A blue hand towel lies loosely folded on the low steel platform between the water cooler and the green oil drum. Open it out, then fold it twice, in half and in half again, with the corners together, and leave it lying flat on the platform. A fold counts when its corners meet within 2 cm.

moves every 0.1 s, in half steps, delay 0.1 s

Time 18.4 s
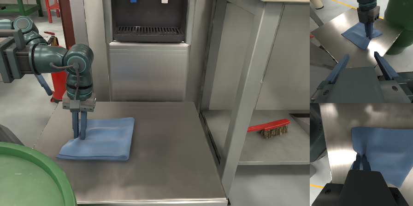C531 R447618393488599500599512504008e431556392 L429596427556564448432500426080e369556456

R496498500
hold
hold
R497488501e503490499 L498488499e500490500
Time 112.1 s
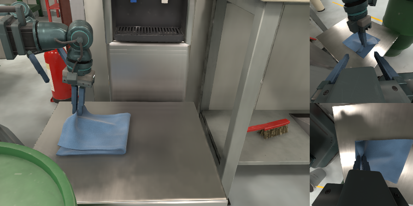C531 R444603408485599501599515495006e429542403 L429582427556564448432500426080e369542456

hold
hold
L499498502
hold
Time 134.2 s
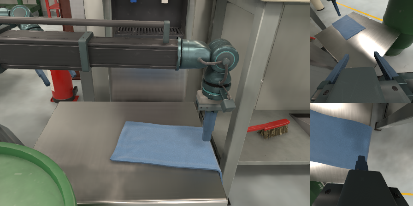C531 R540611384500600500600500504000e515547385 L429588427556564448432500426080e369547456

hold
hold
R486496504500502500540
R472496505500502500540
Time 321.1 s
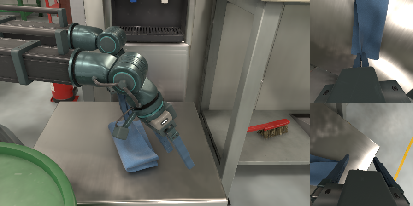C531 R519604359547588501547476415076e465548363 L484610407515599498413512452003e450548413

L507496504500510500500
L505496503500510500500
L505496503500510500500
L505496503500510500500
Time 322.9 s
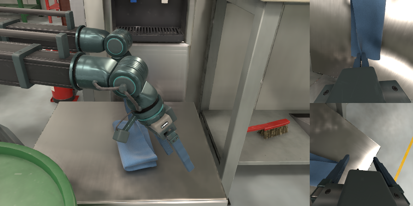C531 R519607359547588501547476415076e465552363 L487614408514599496407512465003e453552415

R497498501 Le500504500
L498496499
hold
hold
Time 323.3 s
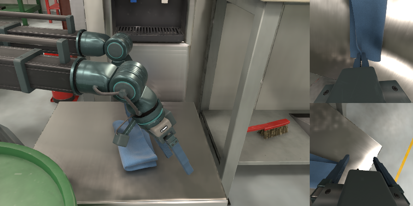C531 R519608359547588501547476415076e464552363 L487615408514599496407512465003e453552415

R500496504500496500500 L500496500498500499500
R500496512500490500500 L500496500497500501500
R502496517499486502500 L500496500496500502500
R501498519497484501500 L498496499495500504500
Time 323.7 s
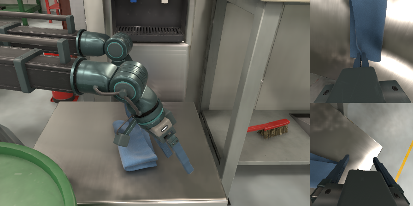C531 R519609361547588504552476418076e465552363 L487615408514599495407511465003e454552416

R500498521499482502500 L497498501494502503500
R500498523501480503500 L499498502494502503500
R501498526501478503500 L499496502495500504500
R500496528502478501500 L499496502495500504500
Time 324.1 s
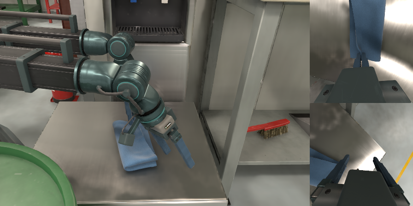C531 R519609365545589509562476425076e467552364 L487615408511599491406507465003e455552418

R498496527503478502500 L499496502494500503500
R498496527503476502500 L499496502494500503500
R500496528503474502500 L498496499494502503500
R498496531505472503500 L498494499493502505500
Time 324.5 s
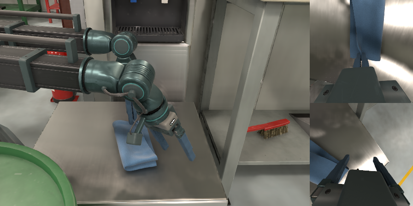C531 R519609370541589518574478437076e469552364 L487615408508599487406503465003e457552420

R497496533505472503500 L498494499493500505500
R495494532506472501500 L500494500493500505500
R493492533506472501500 L498494499493500505500
R492492534506472501500 L498494499493502505500
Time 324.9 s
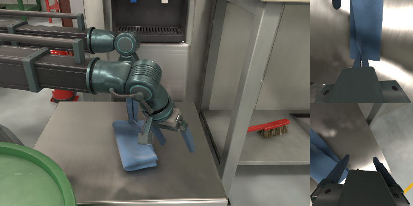C531 R519609377535589529586482452076e473552364 L487614408505598482406498465003e459552423

R491492536504472500500 L500494500493502505500
R490492533504472500500 L500492500493500505500
R488494532503474499500 L498492499493500505500
R488494532500474500500 L498492499493500505500
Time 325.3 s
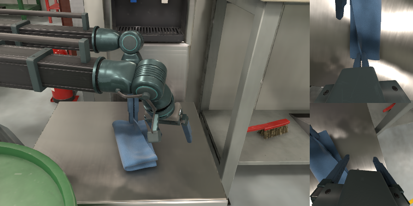C531 R517609384527588538594484470076e475552365 L487614408501597477406493466003e461552426

R488496532498474499500 L500492500494500503500
R489498531497476498500 L500492500494500503500
R486500531492476498500 L499492502493502505500
R485504530489476498500 L499492502493502505500
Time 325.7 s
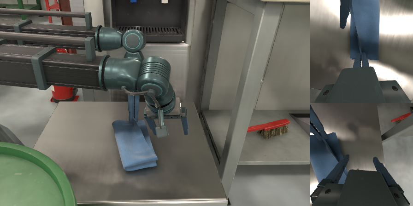C531 R515609391521589541598482488076e477552370 L487613408498596472406489467003e463552428

R485504530489478498500 L500492500494500503500
R484504528488480497500 L498492499494500503500
R483506525488480497500 L498492499494500503500
R486506524485482498500 L498492499494500503500
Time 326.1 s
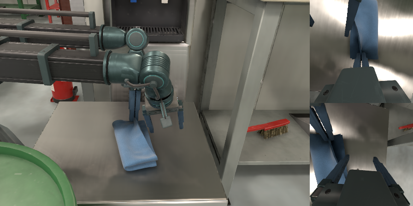C531 R511611398516592536598481507076e476553378 L487612408495594467407484468003e465553431

R487506522485484498500 L500492500495500504500
R487504522487484499500 L499492502495500504500
R487504518488486500500 L499492502496500502500
R491502516488488500500 L497492501496500502500
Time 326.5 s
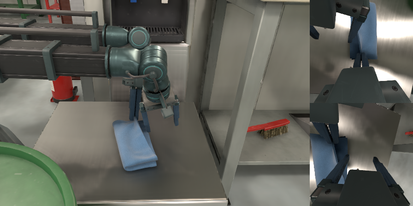C531 R509613402512595528596482520076e476553385 L487611408493593464407480469003e466553433

R492500509493492500500
hold
hold
hold
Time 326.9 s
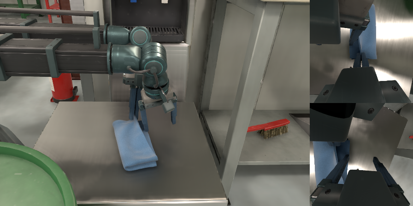C531 R508614404511596525595483524076e476553388 L487611408492592463407479469003e467553433

hold
R500496500
R500502500e500506500 L500502500e500506500
R500510500e500514500 L500510500e500514500
R497512501e499516502 L498512499e500516500
L498506499
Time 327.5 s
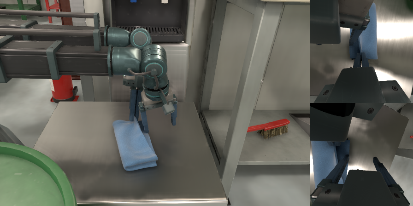C531 R508616404511596525596483524076e476555388 L487613408492592463407479469003e467555433

hold
R500496500
hold
hold
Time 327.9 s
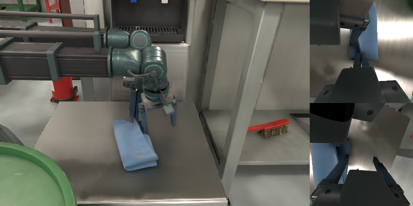C531 R508616404511596525596483524076e476555388 L487613408492593463407479469003e467555433

hold
L499496502
L501496503
L502496501
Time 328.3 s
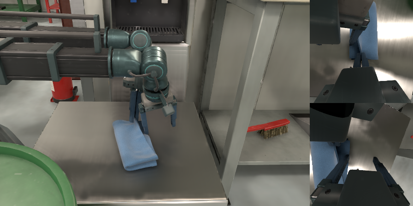C531 R508616404511596525596483524076e476555388 L487613408492592463407479469003e467555433

L503496499
L504496500
L503496502
L503496502
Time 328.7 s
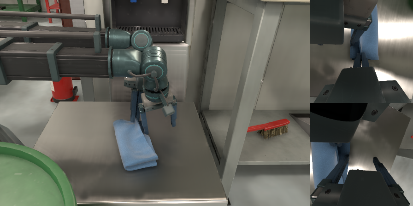C531 R508616404511596525596483524076e476555388 L488613409492592463407479469003e468555433

L503496502
L503496502
L503496502
hold
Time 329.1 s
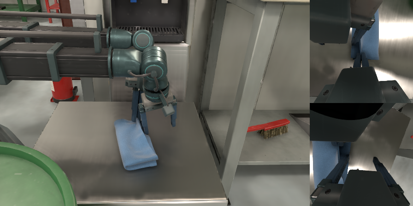C531 R508616404511596525596483524076e476555388 L489613409492592463407479469003e469555434

hold
L500496500
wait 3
L500496500
L503496499
hold
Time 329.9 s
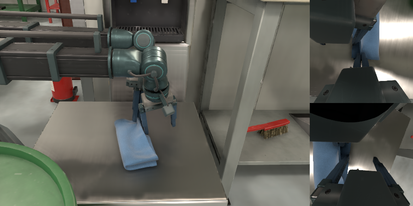C531 R508616404511596525596483524076e476555388 L490613409492592463407479469003e469555434

L503496499
L502496501
L503496502
L503496502
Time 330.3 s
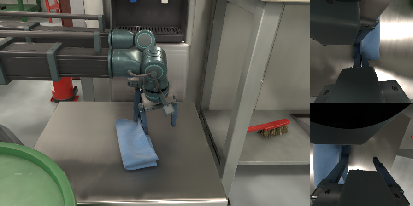C531 R508616404511596525596483524076e476555388 L490613409492592463407479469003e470555434

L503496502
L502496501
L502496501
hold
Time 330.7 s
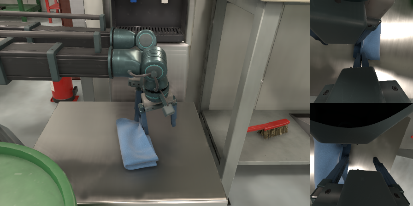C531 R508616404511596525596483524076e476555388 L491613409492592463407479469003e471555434

hold
hold
L499498502502500497500
L499500502504500493500
L500500500505500491500
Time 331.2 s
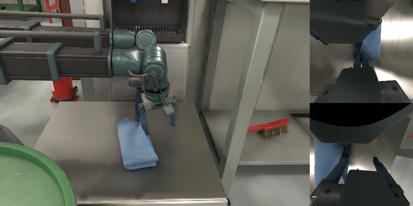C531 R508616404511596525596483524076e476555388 L491614409495593464407483469003e470555434

L500502500506498490500
L499502502507498488500
L500502500508498486500
L500500500508498486500
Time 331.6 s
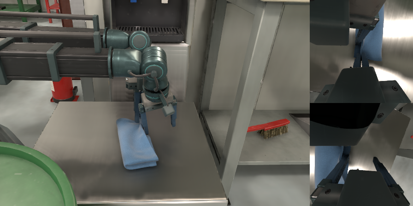C531 R508616404511596525596483524076e476555388 L492615409503595469406492467003e465555431

L500500500508498486500
L500500500508498486500
L500498500508498486500
L500498500507498488500
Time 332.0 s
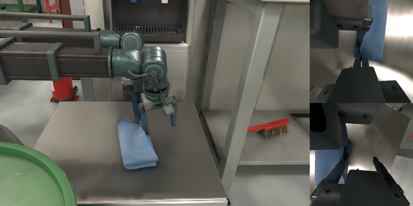C531 R508616404511596525596483524076e476555388 L492615410513596474406503465003e459555428

L500496500506498490500
L501496503506498490500
L499496502505498491500
R500494500503500499500 L500496500
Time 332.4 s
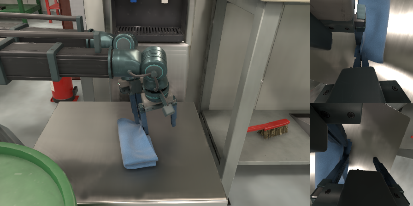C531 R508616404511596525596483524076e476555388 L492615410518596478407510464003e455555426

R500492500507500500500
R497490501511498502500
R497488501512498503500
R500486500514498504500
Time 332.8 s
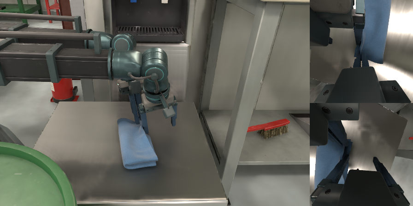C531 R508615404509594532596483524076e477555385 L492615410519596478407510464003e455555426

R500484500514500504500
R500484500514500504500
R501484498514498504500
R505484496514498504500
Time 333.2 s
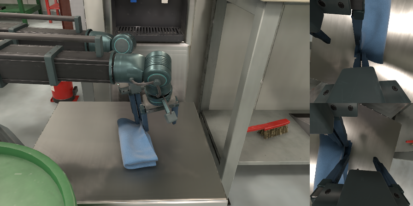C531 R508613404507591541596483523076e479555379 L492615410519596478407510464003e455555426

R507482495514498504500
R510482494512498503500
R513484494512500503500
R516484493511500502500
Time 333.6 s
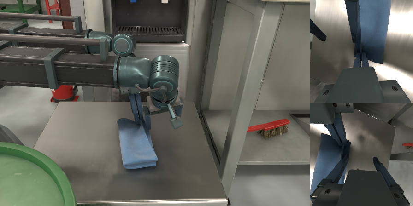C531 R510610402504587550596483522076e483555374 L492615410519596478407510464003e455555426

R518486492508500502500
R519488490508500502500
R517488491
R513490494504498500500
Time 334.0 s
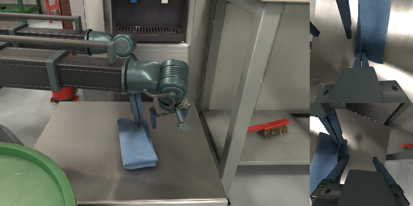C531 R515608400503584555596483521076e488555370 L492615410519596478407510464003e455555426

R509492496
R505494499
hold
hold
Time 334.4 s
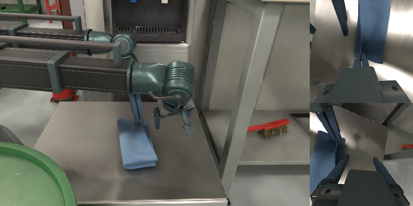C531 R516608400502583555596483522076e490555369 L492615410519596478407510464003e455555426

hold
L502496501501500498514
L505496503501500498508
L506496501
L505496503500500500512
L503496502
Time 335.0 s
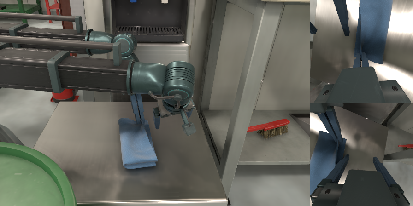C531 R516608400502583555596483522076e490555369 L493615410519596479407511464014e456555426

L503496502
L503496502500500500508
L503496502500500500508
L503496502
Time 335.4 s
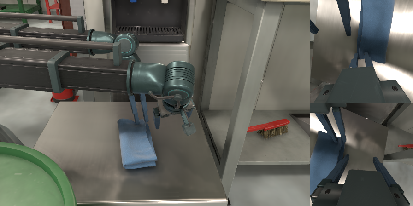C531 R516608400502583555596483522076e490555369 L494615410519596478407510464023e457555427

L503496502500500500504
L503496502
L503496502500500500504
L503496502
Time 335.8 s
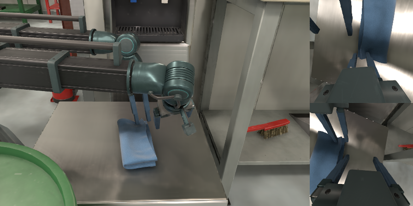C531 R516608400502583555596483522076e490555369 L495615411519596478407510464031e458555427

L503496502501500498504
L503496502
L502496501
L502496501
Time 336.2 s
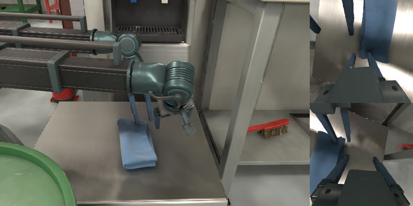C531 R516608400502583555596483522076e490555369 L496615411519596479407511464035e459555427

hold
hold
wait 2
L500494500498500499500
L500494500497500498500
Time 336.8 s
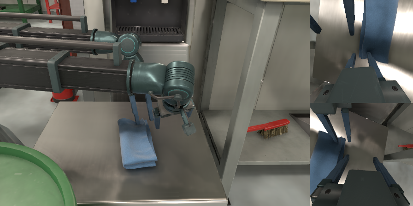C531 R516608400502583555596483522076e490555369 L496615411519596478407510464035e459555427

L500494500497500498500
L500494500497500498500
L500494500497500498500
L498494499497500498500
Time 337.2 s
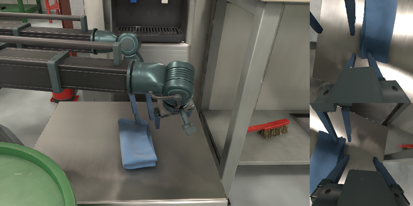C531 R516608400502583555596483522076e490555369 L496615411520595476407510464035e458555429

L498494499497500498500
L498494499
L498494499497500498500
L498492499
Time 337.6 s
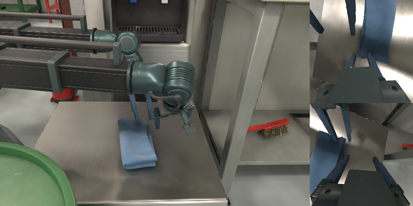C531 R516608400502583555596483522076e490555369 L496614411521594474407511464035e458555430

L497492501497500498500
L498494499496500500500
L500494500
L500494500497500498500
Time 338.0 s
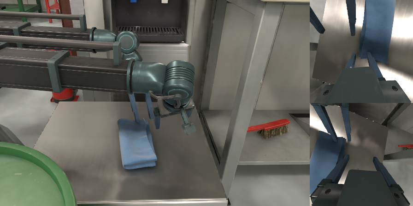C531 R516608400502583555596483522076e490555369 L496614411521593471407510464035e457555431

L498494499
L498494499497500498500
L500494500497500498500
L499494502497500498500
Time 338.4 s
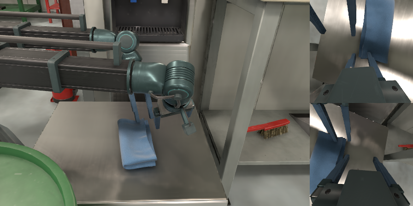C531 R516608400502583555596483522076e490555369 L496613411522592469408510463035e457555432

L498494499497502498500
L498494499497502498500
L499494502497500498500
L499494502497500498500
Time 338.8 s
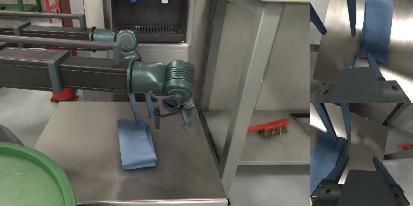C531 R516608400502583555596483522076e490555369 L496613411523592467407510464035e456555433

L499494502497500498500
L498492499495500497500
L498492499494500499500
L498492499494500499500
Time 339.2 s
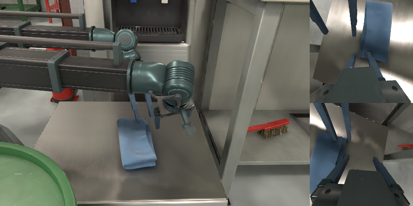C531 R516608400502583555596483522076e490555369 L496612411524590464407510464035e456555435

L499490502495500497500
L498490499493500496500
L498490499
L500492500495500497500
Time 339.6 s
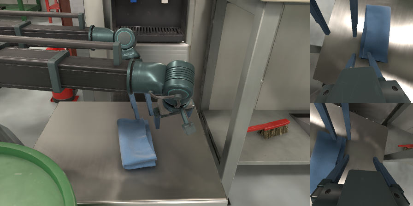C531 R516608400502583555596483522076e490555369 L496611411525588461408510463035e455555437

L499492502
hold
hold
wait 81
L502496501499502502500
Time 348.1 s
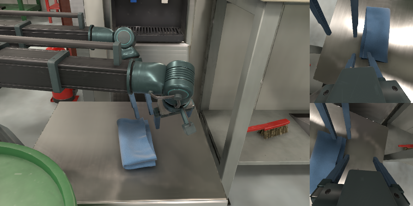C531 R516608400502583555596483522076e490555369 L496610411526588459408511463035e454555438

L504498500498502503500
L506498501498502503500
L506498501500500504500
L508500502499500506500
